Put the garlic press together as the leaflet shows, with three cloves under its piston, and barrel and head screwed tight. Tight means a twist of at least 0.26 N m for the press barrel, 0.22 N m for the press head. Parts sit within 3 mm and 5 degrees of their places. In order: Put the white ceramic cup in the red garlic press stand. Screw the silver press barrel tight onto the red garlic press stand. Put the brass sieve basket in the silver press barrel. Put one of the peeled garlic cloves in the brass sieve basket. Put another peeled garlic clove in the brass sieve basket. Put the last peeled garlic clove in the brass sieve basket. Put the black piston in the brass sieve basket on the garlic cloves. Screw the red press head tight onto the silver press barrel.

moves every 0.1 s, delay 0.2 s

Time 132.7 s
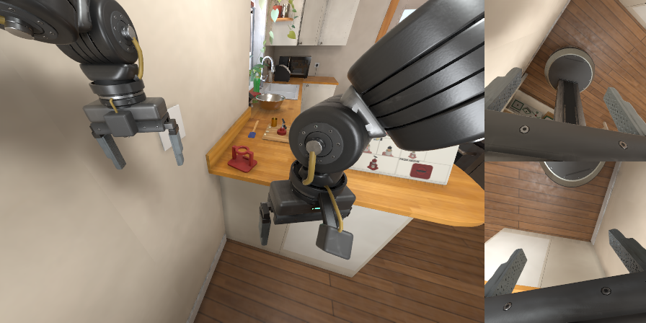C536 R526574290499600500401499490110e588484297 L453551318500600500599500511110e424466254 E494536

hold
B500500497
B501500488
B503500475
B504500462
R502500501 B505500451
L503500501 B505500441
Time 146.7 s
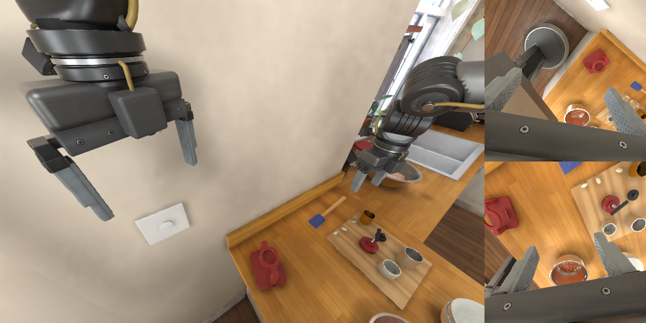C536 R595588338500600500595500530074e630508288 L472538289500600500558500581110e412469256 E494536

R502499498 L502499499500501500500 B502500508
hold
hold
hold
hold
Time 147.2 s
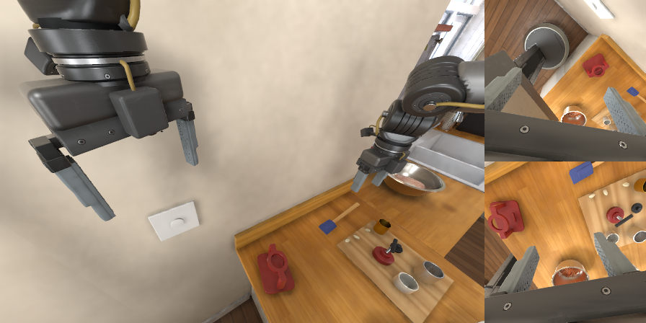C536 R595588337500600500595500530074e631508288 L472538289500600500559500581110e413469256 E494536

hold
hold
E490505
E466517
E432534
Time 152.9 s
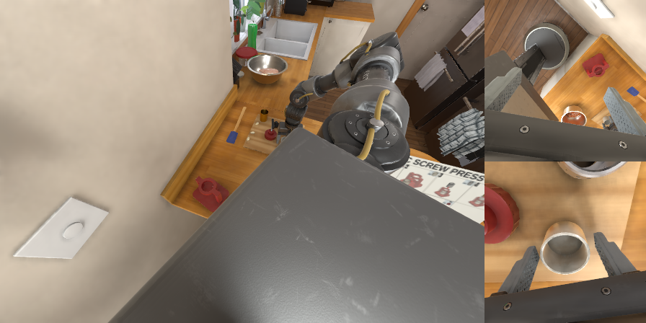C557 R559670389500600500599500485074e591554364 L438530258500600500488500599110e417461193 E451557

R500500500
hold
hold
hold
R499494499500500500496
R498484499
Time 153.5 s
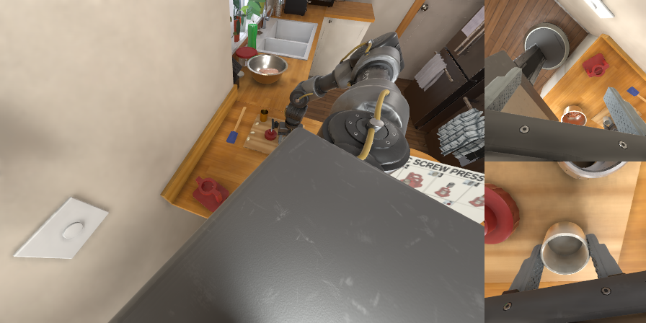C557 R559670389500600500599500485055e591554364 L438530258500600500488500599110e416461193 E451557

R489477492500501500500
R476475480500503500500
R462477468500505500500
R452480461500506500500
R448483458500506500500e476502515 Le500499500
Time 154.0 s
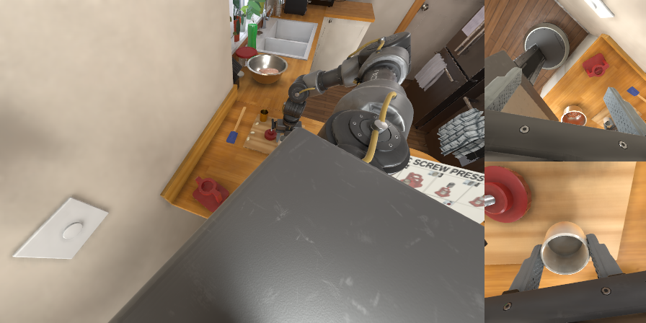C557 R553661384500600500598500482055e594552362 L438530258500600500488500599110e416461193 E451557

R446484457499506500500
R447485456499507500500
R447485457499507500500
R448485457499507500500
R447484457500507500500e429496522
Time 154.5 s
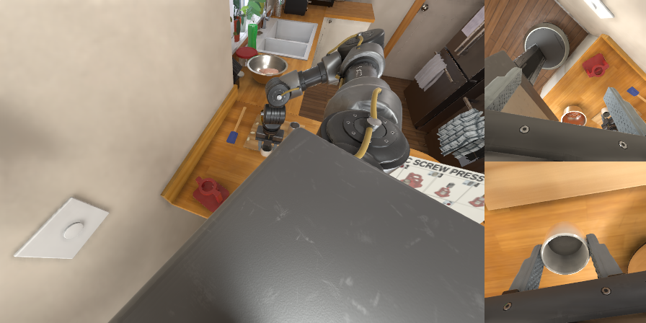C557 R527653363500600500596500471055e582553369 L438531258500600500488500599110e417461193 E451557

R447484457500507500500e419492517
R446483457500507500500e412489511
R447484457499507500500
R448484457500507500500
R448484457500507500500e411485485
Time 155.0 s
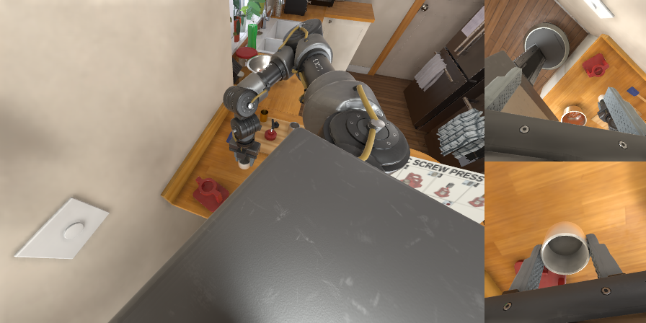C557 R501645342500600500592500460055e545551379 L438531258500600500488500599110e416461193 E451557

R448484457500507500500e412476476
R448485456499507500500e421476470
R448486456499506500500
R448491457500506500500
R448497458500507500500
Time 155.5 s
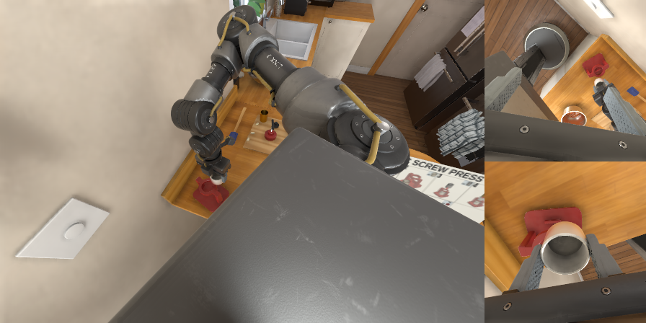C557 R477639322500600500587500450055e501543370 L438531258500600500488500599110e416461193 E451557

R454510462500506500500
R462525468500505501500
R475540479500503501500e475534476
R489550491e489541487
R499553501e503547499
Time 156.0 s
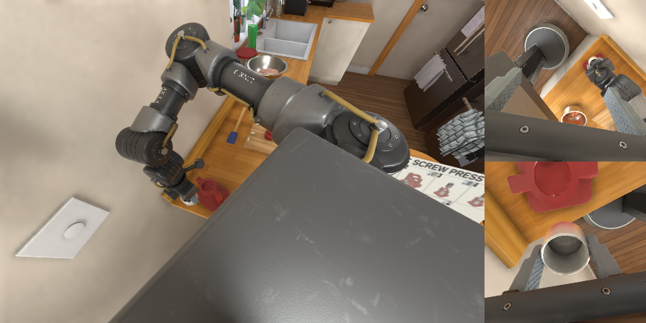C557 R451643301501600500581499441055e474545352 L438531258500600500488500599110e416461193 E451557

R507550509e512546505
R512539515e516532510
R514524518e518516514
R512511515
R507504508
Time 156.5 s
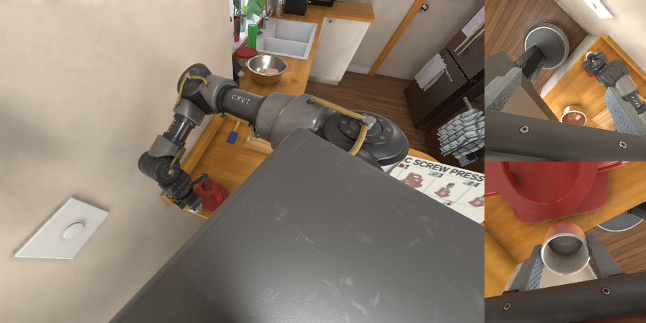C557 R452665303500600500581500441055e474565349 L438531258500600500488500599110e416461193 E451557

R502501502500500500500
hold
hold
R506501507
R511503512500501500500
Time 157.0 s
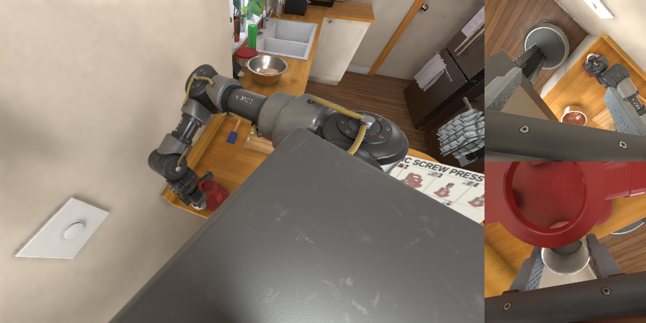C557 R454667306500600500581500441055e478567353 L438531258500600500488500599110e416461193 E451557

R513506514
R510507511500501500514
R506504506500500500508
R502501502
hold
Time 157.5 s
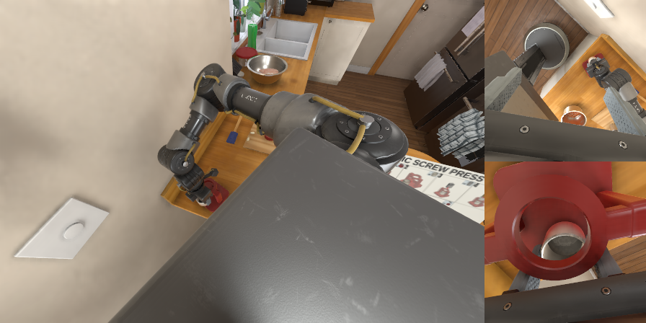C557 R459670311500600500580500440055e482569356 L438531258500600500488500599110e416461193 E451557

hold
hold
hold
hold
R499500499
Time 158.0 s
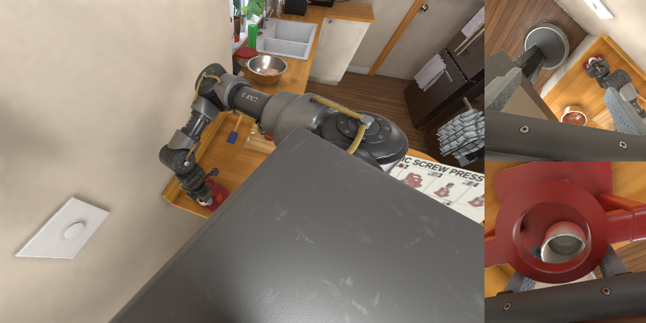C557 R459670312500600500580500440063e483569357 L438531258500600500488500599110e416461193 E451557

R496501495503500498500
R493503490507500495500
R490504486510500492500
R488504484511500491461
R489502485510500493500e464501457
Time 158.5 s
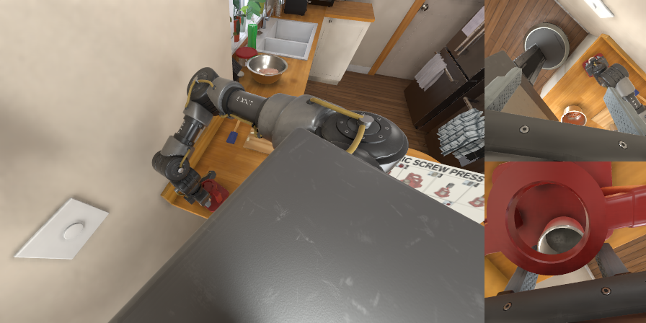C557 R457671309505600506580500440063e478569352 L438531258500600500488500599110e416461193 E451557

R492501487509500494500e470496462
R495500494e481495475
R499500499
R505500507e501494504
R510500513e505493510
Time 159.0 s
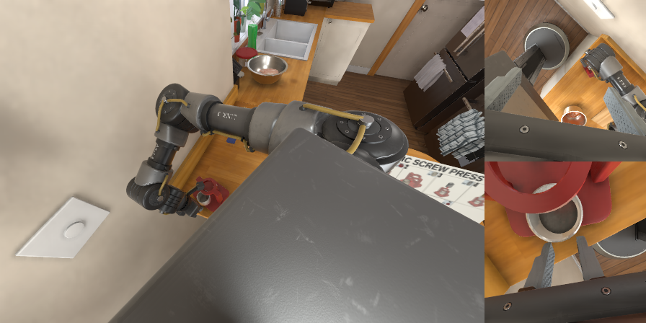C557 R453671304515597519580500440025e463569335 L438531258500600500488500599110e417461193 E451557

R513500517
R513500517
R511500515
R508500511
R505500506
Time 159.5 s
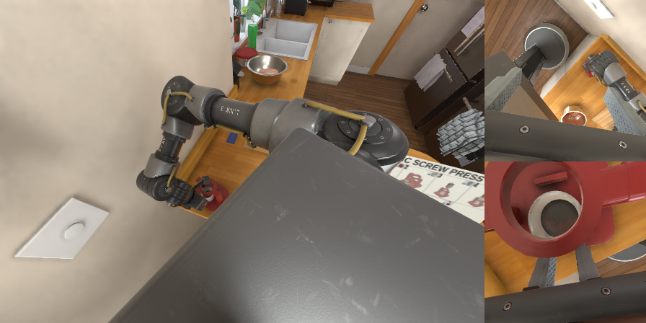C557 R458672310515597519580500440024e465567339 L438531258500600500488500599110e416461193 E451557

hold
hold
hold
R496490495
R492479490
R488467484
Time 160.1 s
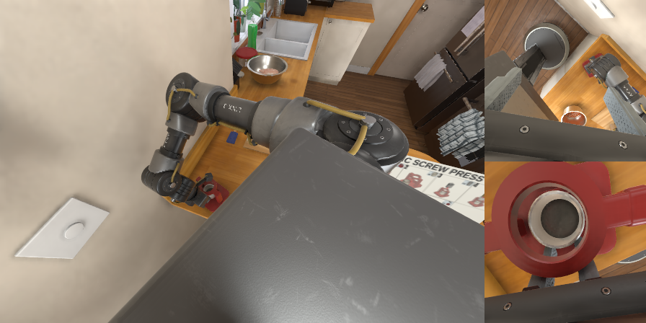C557 R460672312515597519580500440024e468567342 L438531258500600500488500599110e416461193 E451557

R487459483e484461486
R494452491500497500500e488448491
R506450504500494500540e501447504
R525465522499486500540
R540483538498478501540
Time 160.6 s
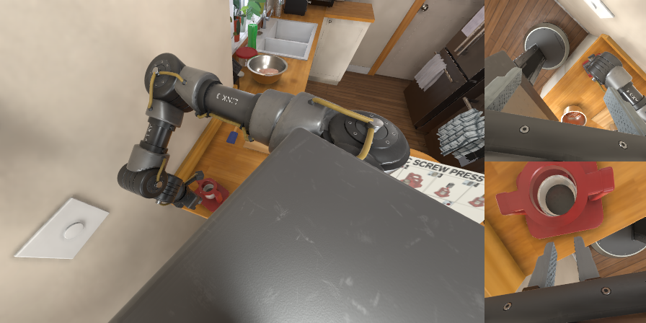C557 R455655306514597519581500441024e462551338 L438531258500600500488500599110e417461193 E451557

R550497548497473501540
R553500550496471501527
R553501549496471500500e569500553
R553501547497471500500
R553501547497470500500
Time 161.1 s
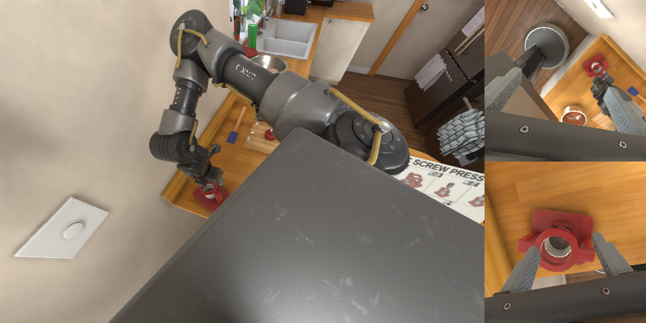C557 R471645321506598520595500469070e480541357 L438531258500600500488500599110e416461193 E451557

R553501546497470499500
R554501547497471499500
R554502548497471499500
R553502547497470499500e627514489
R553501546497470499500e616520475 Le501500500
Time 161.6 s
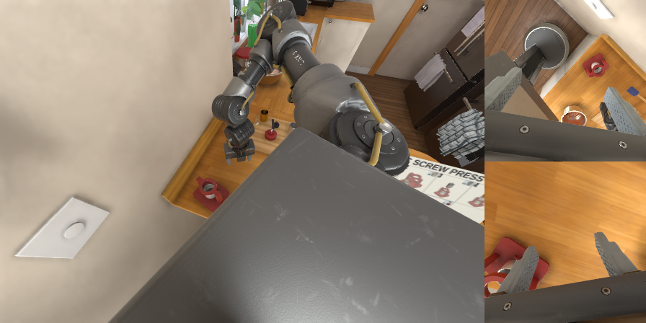C557 R500646347497599514597500525075e533543379 L438531258500600500488500599110e416461193 E451557

R554500546498471498500e596517468
R554500547498471498500e572508468
R553501547498470498500
R553501548498470498500
R554501548499470497500
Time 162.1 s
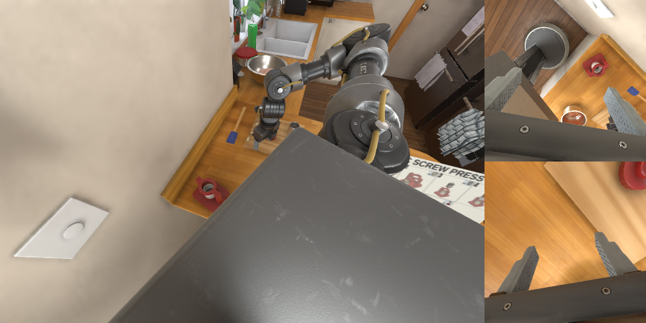C557 R527646371494600506573500569075e585550368 L438531258500600500488500599110e416461193 E451557

R553501547499470497500
R554501547499470497500
R553501547500470497500
R549502544500472497500
R543504539500476497500
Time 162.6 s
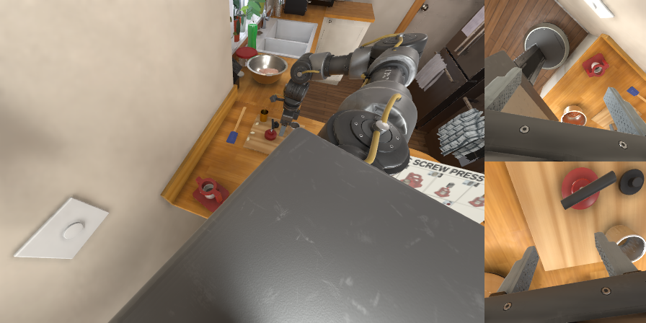C557 R554647395496600500529501596075e598551359 L438531258500600500488500599110e416461193 E451557

R530510529501482497500
R517514517501489498500
R506511507
hold
hold
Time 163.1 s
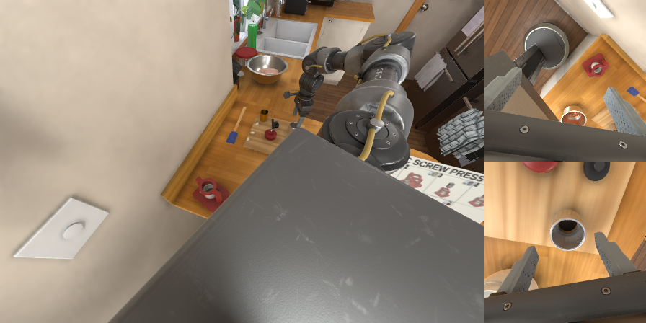C557 R573650411499600499495501600075e593552362 L438531258500600500488500599110e416461193 E451557

R500500499
hold
R500505500
R498513500
R498522499500499500500
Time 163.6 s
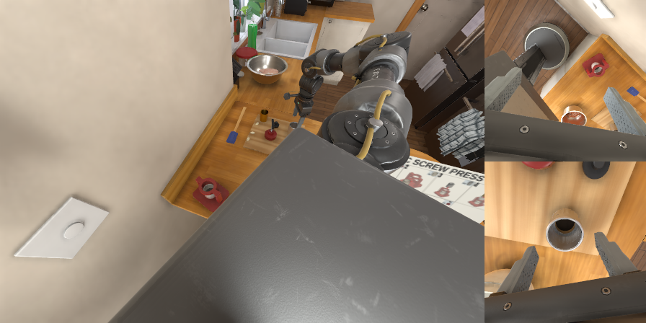C557 R574652413500600500492500600075e593552363 L438531258500600500488500599110e416461193 E451557

R498528499
R500529499
R500526500
R500517500
hold
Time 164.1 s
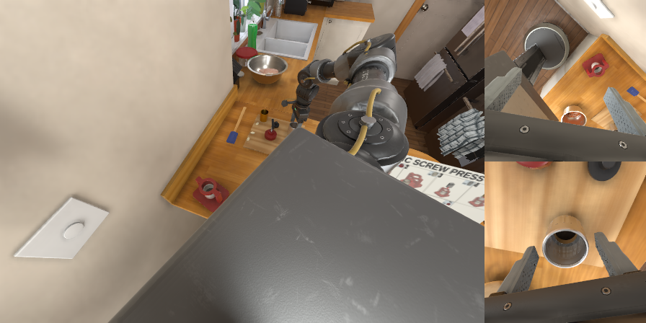C557 R573663412500600500492500600075e588555366 L438531258500600500488500599110e416461193 E451557

R500501499
hold
R500500500
hold
hold
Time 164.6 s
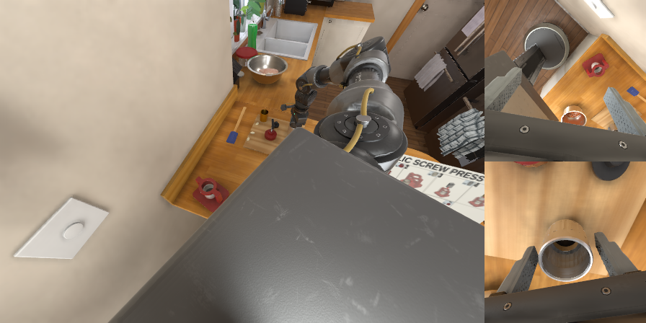C557 R573667412500600500492500600075e586557367 L438531258500600500488500599110e416461193 E451557

R500500500500500500474
hold
hold
hold
hold
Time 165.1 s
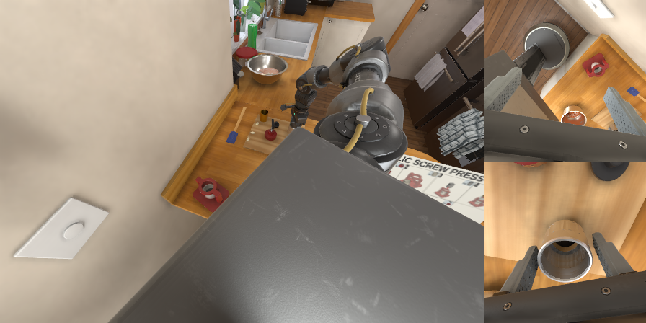C557 R573667412500600500492500600063e586557367 L438531258500600500488500599110e416461193 E451557

hold
R500497500
R500489500
R499477500
R499461499
R499448498
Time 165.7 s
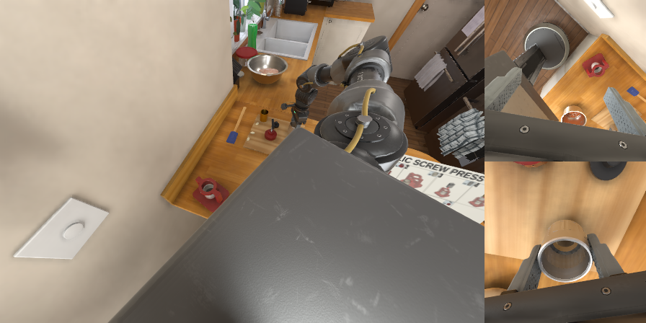C557 R573665412500600500492500600058e587556366 L438531258500600500488500599110e416461193 E451557

R494443493500497500500
R485446487500492500500
R471461475499485499500
R459477465499478499500
R451491458499474500500
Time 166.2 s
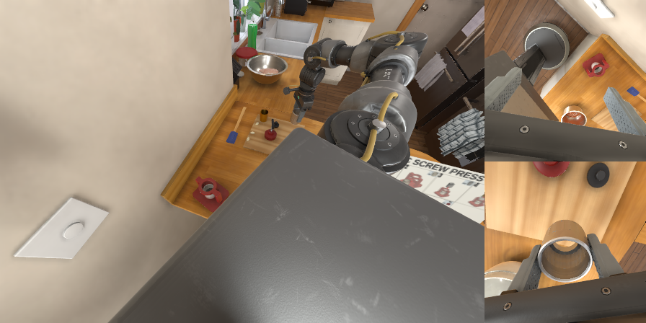C557 R569640409500600501485499599058e597550360 L438531258500600500488500599110e416461193 E451557

R447498455499472500500
R446501453499472500500
R447502453499472500500
R447502453499472501500e473496520
R446502453499472501500e465495522
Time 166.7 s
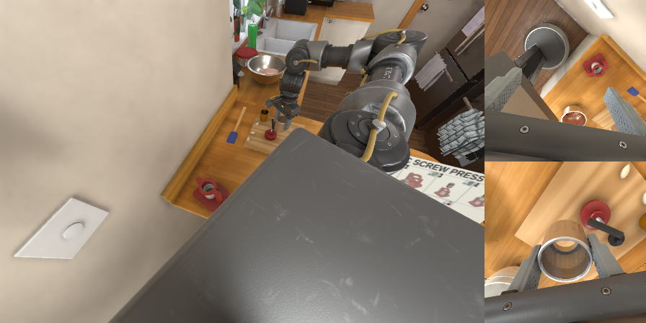C557 R548636390501600501447500585058e596550361 L438531258500600500488500599110e416461193 E451557

R445501453499472500500e454494525
R446502453499472500500e446497525
R446501453499471500500e439497525
R446502452499471500500e429494522
R447502452499471500500e419491517
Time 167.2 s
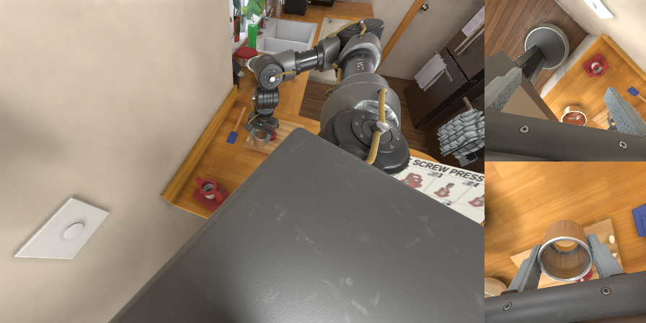C557 R518638365500600501411500546058e576548372 L438531258500600500488500599110e416461193 E451557

R447501453499472500500e415494510
R447501453499472500500e415498503
R447501454499472500500e415501495
R448501454499473500500e414495486
R449501455500473500500e416491479
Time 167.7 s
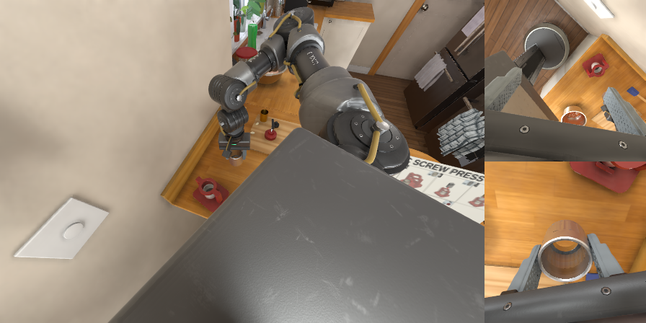C557 R492638342500600500400500497058e536545379 L438531258500600500488500599110e417461193 E451557

R452501458500474501500e425494473
R458503463500477501500e442501475
R470508473499484500500e461507481
R483511484499491500500
R494509494
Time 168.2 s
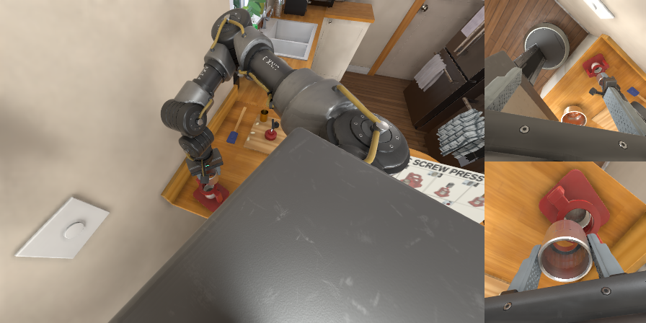C557 R468640321500600501411500455058e498544369 L438531258500600500488500599110e417461193 E451557

R499504499500499501500
hold
hold
hold
R499502500500493500500
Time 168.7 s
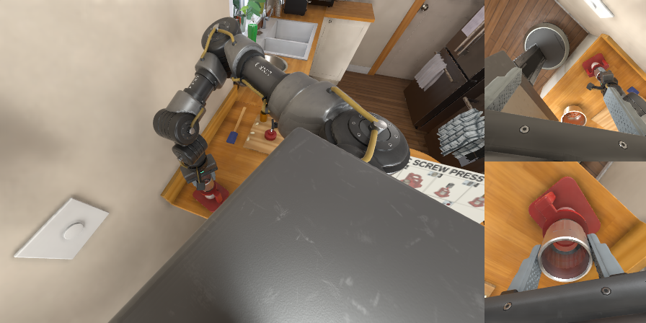C557 R465643318500600500413500451058e491547365 L438531258500600500488500599110e416461193 E451557

R500504501500486500500
R500506501500484500500
R500506501500486500500
R500507500500491500500
R500508500500500500500
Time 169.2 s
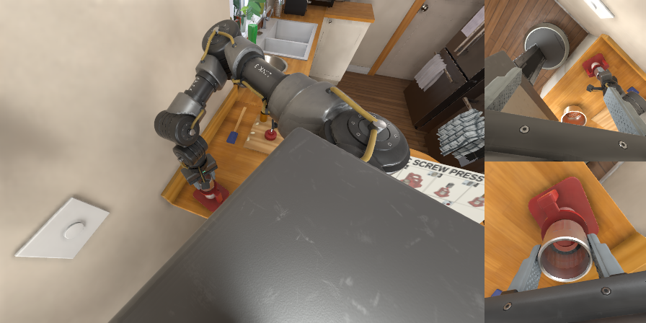C557 R465645319500600500423500437058e491548365 L438531258500600500488500599110e416461193 E451557

R500505500500523500500
R499502500500546500500
R499502500501560500500e500504501
R499502500501564500500
R499502500501563500500
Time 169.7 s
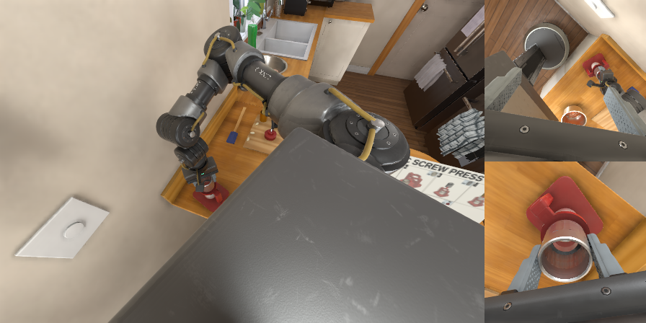C557 R465647319500600500406500467058e492551366 L438531258500600500488500599110e416461193 E451557

R499502500501563500500e500505500
R499502500500563500500
R499502500500564500500
R499502500500563500500e501505500
R500502500501564500500e496496498
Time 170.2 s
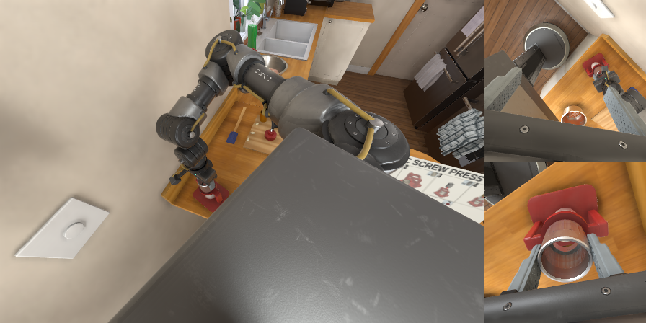C557 R465647319500600500420500560058e492553366 L438531258500600500488500599110e416461193 E451557

R500502500501563500500e495492498
R500502500501563500500
R500502500501564500500e498500499
R500502500501564500500
R500502500501563500500
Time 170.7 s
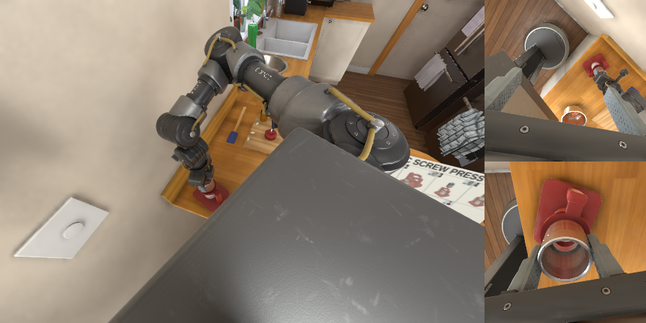C557 R465647319500600500526500597058e492551366 L438531258500600500488500599110e416461193 E451557

R500502500501563500500
R500502500501563500500
R499502500501563499500e498503499
R499502499500563499500e494492497
R499502500500564500500
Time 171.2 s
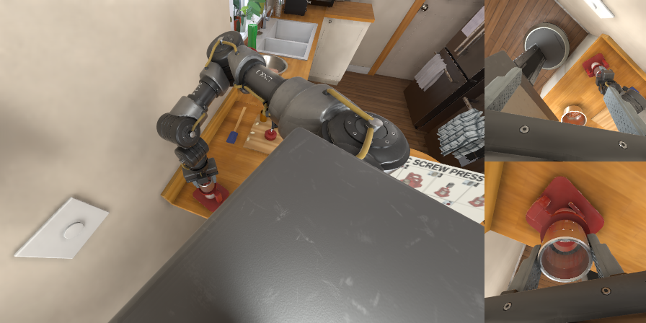C557 R465647319500600500598500522058e493554366 L438531258500600500488500599110e416461193 E451557

R499502500500564500500e497499497
R499502500500563500500
R499502500500562500500
R499502500500563500500e500505499
R499502500500564500500
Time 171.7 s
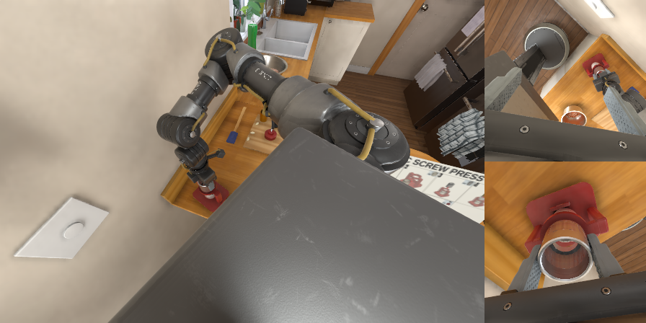C557 R465647319500600500565500424058e492552366 L438531258500600500488500599110e416461193 E451557

R499502500500560500500
R499502500500539500500
hold
R499502500500504500500
hold
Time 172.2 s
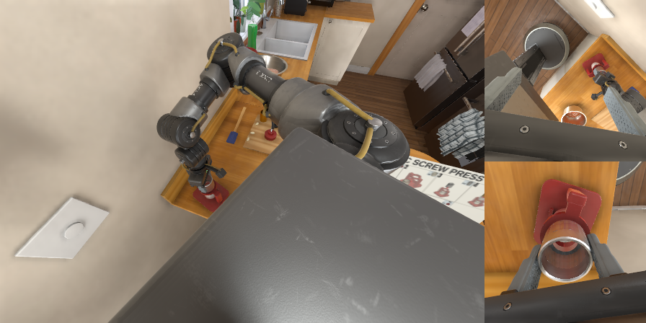C557 R465648319500600500483500402058e493555366 L438531258500600500488500599110e416461193 E451557

hold
hold
R499502500500500499515
R499502500500500499509
hold
hold
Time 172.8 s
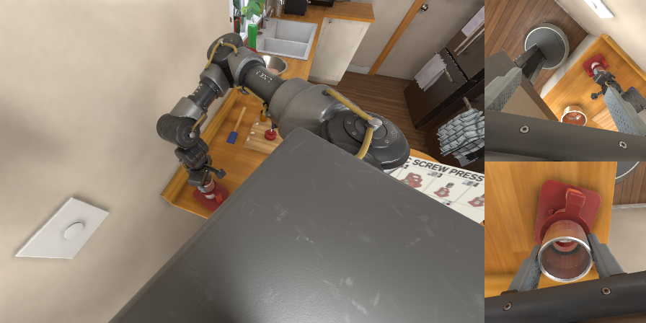C557 R465648319500600500481500402060e493555366 L438531258500600500488500599110e416461193 E451557

R500500500500488500500
R501500500500466500500e498496499
R501500500500449500500
R500499500500443500500
R500500500500443500500e498494500
